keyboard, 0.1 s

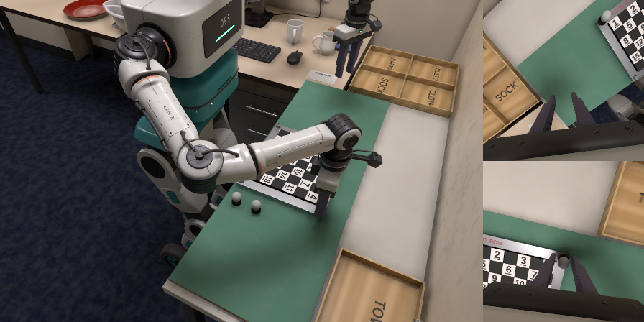R 206 735 544, 0 100 0, -38 0 -92, 41. L 349 641 1041, 0 100 0, -83 0 -55, 40. Base. Camera 788, 0 72 69, 100 1 0

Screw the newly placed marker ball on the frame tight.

R> s1 q7
